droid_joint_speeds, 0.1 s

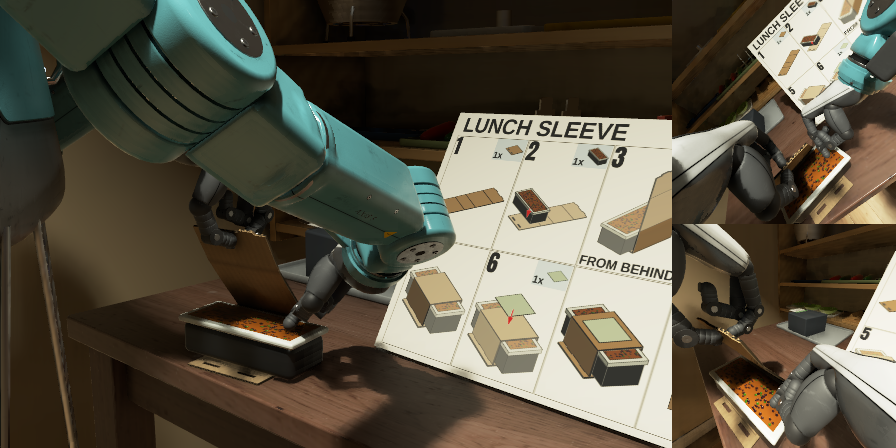R joints 43 -4 -65 40 96 -53 -38, 360 119 53, -57 30 -76, 46 89 0, 0, tips 21 44 80, 19 37 120, 6 44 74. L joints -3 12 -45 127 -32 -106 72, 299 139 133, -2 -1 -100, -80 -60 3, 0, tips 18 -38 107, 19 -56 107, 7 -45 63. Torso joints 404. Base. Camera 237 -647 310, 21 96 -19, 98 -22 -1

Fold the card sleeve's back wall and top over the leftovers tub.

[0.00, 0.01, 0.00, 0.01, 0.00, 0.00, 0.00, 1.00, 0.000, 0.000, 0.000, 0.000, 0.000, 0.000, 0.000, 0.000, 0.000, -0.05, -0.15, 0.24, 0.07, 0.36, -0.14, -0.07, 1.00, -0.009, 0.045, 0.030, -0.005, -0.026, 0.015, 0.000, 0.000, 0.000, 0.000, 0.000, 0.000, 0.00]
